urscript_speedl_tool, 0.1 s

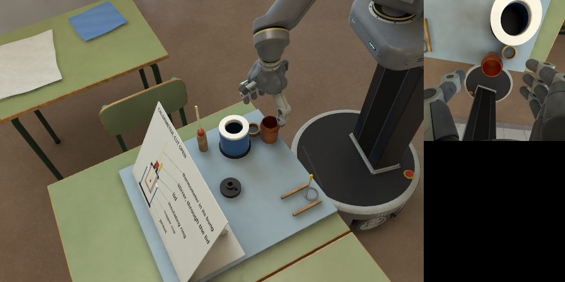R 95 892 775, 0 100 0, -55 0 84, 110, tips 0 -68 176, 30 65 178, 0 66 178, -30 65 178. Base. Camera 1827, -7 80 59, 100 8 0

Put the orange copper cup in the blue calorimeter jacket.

speedl(in_tool([-0.032, -0.011, 0.030, 0.00, 0.00, 0.00]), a=5)
rq_move(70)
set_thumb([0.000, 0.000, 0.000])
set_index([0.000, 0.000, 0.000])
set_middle([0.000, 0.000, 0.000])
set_ring([0.000, 0.000, 0.000])
set_base([0.000, 0.000, 0.00])
